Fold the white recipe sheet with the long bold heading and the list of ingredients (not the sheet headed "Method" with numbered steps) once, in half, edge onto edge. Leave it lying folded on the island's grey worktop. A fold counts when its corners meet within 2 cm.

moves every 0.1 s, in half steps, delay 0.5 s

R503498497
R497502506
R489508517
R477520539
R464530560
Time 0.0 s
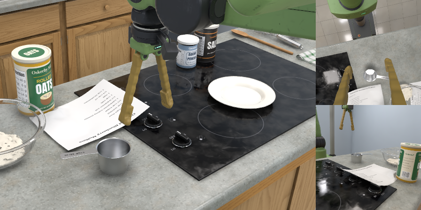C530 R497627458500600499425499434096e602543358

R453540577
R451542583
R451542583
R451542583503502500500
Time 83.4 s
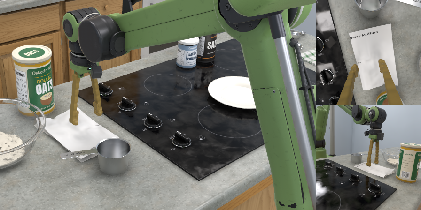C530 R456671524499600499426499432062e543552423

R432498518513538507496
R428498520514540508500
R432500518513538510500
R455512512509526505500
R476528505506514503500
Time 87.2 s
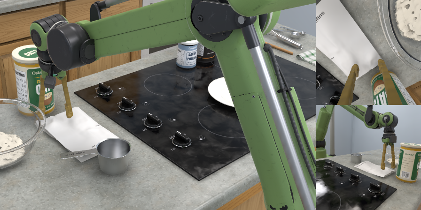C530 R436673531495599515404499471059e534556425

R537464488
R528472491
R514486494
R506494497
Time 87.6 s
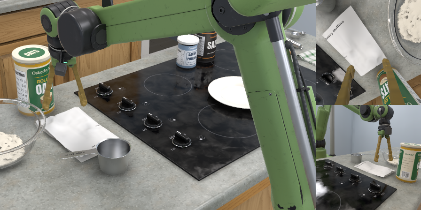C530 R443664528495599515404499471088e540552421

hold
hold
R517510486499490499493
R535522470494480497482
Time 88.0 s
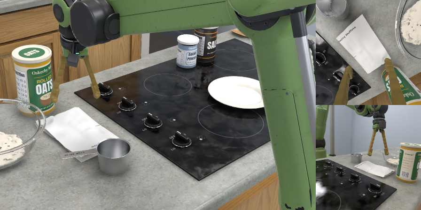C530 R450657526495599515404499471096e547548415

R550530457490470496500
R560536449487464493472
R563540446489462492500
R561540448489464492484
R546542461490474493500
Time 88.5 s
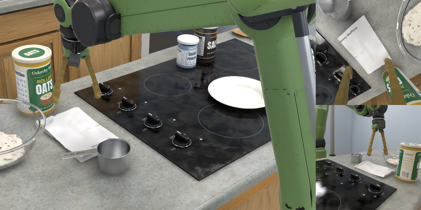C530 R452659524495599513406500465095e549547414

R529544475493484496500
R514540488496492499500
R504532496499498499500
R500522500
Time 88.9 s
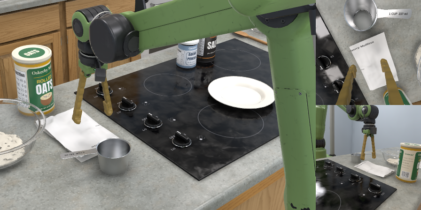C530 R463667515496600505417500444069e552546411

R500514497499500499495
R501506499
R501508499500500500490
R503508500
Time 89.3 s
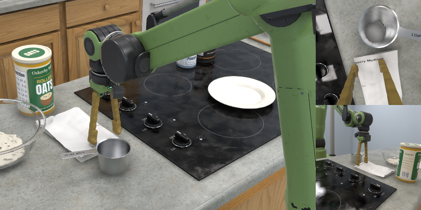C530 R471678509499600500426499433062e552546412

R504508504500500500493
R504508504
R504508504500500500494
R504508504
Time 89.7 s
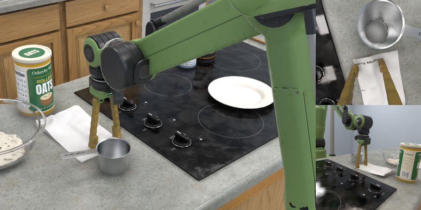C530 R470680509500600499426499433056e551546413

R506508506
hold
R507508504
hold
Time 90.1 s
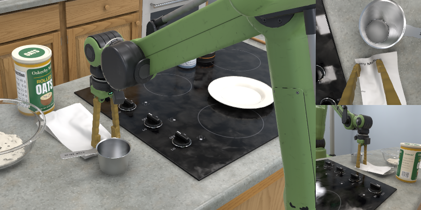C530 R471680509500600499426499433047e551546413

hold
hold
hold
R501506501500500500510
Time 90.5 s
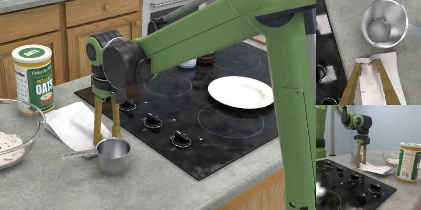C530 R472680510499600499426499433043e551547414

R500506500500500500519
R497506497
R494506494
R493506493
R493504493
R494494494
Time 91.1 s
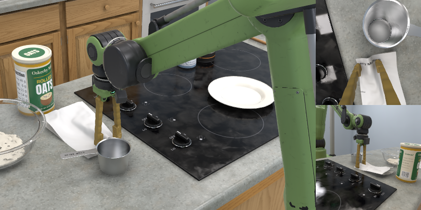C530 R472680510499600499426499433043e552546414

R499482496
R500462497
R501446496500502500512
R497438492
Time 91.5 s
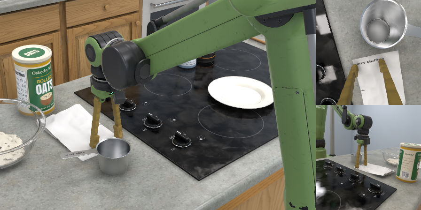C530 R471680509500600500426499433062e551547413

R493436487501500501526
R490436482
R490436482500500500526
R491444483
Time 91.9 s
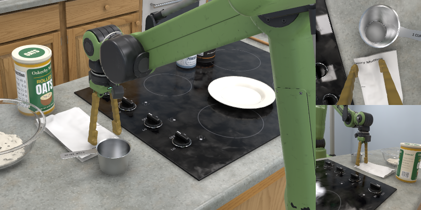C530 R470673509500600499426499433062e553545410

R493458487
R497476492
hold
hold
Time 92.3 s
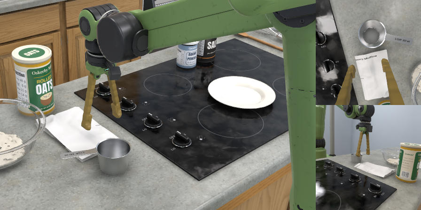C530 R468659506500600500426500433087e558543404

hold
hold
hold
hold
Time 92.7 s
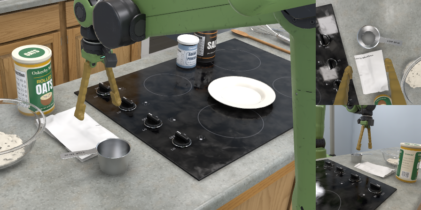C530 R467654504500600500426500433096e559542402

hold
hold
hold
hold
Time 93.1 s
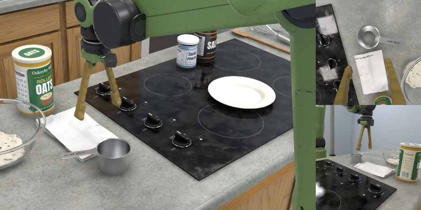C530 R467654504500600500426499433096e559542402

hold
hold
hold
hold
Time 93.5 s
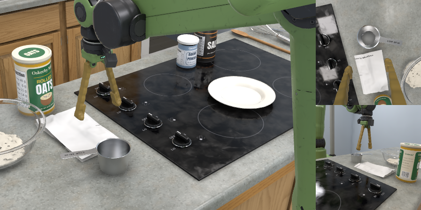C530 R467654504500600500426499433096e559542402

done
